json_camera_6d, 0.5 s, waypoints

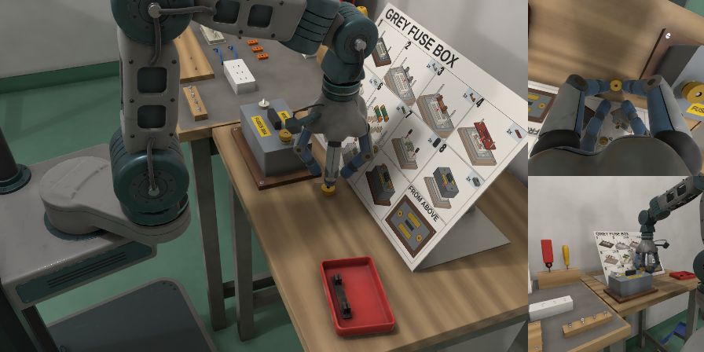R 122 -14 894, 0 75 66, 15 -65 74, 34, tips 0 -26 157, 26 0 157, 0 27 157, -26 0 157. Base. Camera 633, 0 -76 -65
{"arm": {"position": [0.122, -0.014, 0.894], "rotation": [-0.988, -0.102, 0.112, 0.151, -0.650, 0.744], "gripper": 0.034, "thumb": [0.000, -0.026, 0.157], "index": [0.026, 0.000, 0.157], "middle": [0.000, 0.027, 0.157], "ring": [-0.026, 0.000, 0.157]}, "base": [0.000, 0.000, 0.000]}

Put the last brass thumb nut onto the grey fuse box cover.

{"arm": {"position": [0.120, 0.016, 0.919], "rotation": [-0.989, -0.094, 0.115, 0.149, -0.645, 0.750], "gripper": 0.034, "thumb": [0.000, -0.026, 0.157], "index": [0.026, 0.000, 0.157], "middle": [0.000, 0.027, 0.157], "ring": [-0.027, 0.000, 0.157]}, "base": [0.000, 0.000, 0.000]}
